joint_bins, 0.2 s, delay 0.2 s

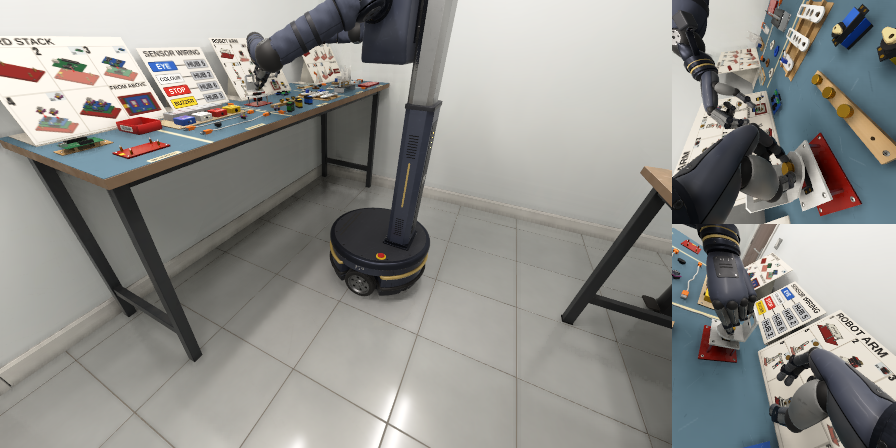R joints 73 28 -77 61 103 -41 -37, 706 -81 966, 15 22 -96, 55 79 26, 33, tips 15 23 125, 24 71 125, 7 71 125, -10 41 66, -22 39 60. L joints 55 32 -59 86 65 -52 -50, 645 93 927, 49 7 -87, -13 99 1, 5, tips 16 -34 124, 15 -62 125, 7 -45 63, -10 -43 56, -22 -42 51. Torso joints 729. Base. Camera -370 1202 1127, 39 -73 -55, -88 -48 2

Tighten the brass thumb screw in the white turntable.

128 128 128 128 128 128 128 88 128 128 128 128 128 128 128 128 128 128 128 128 128 128 128 139 112 134 82 166 83 43 0 127 129 128 127 127 128 128 128 128 128 128 128 128 128 128 128 128 128 128
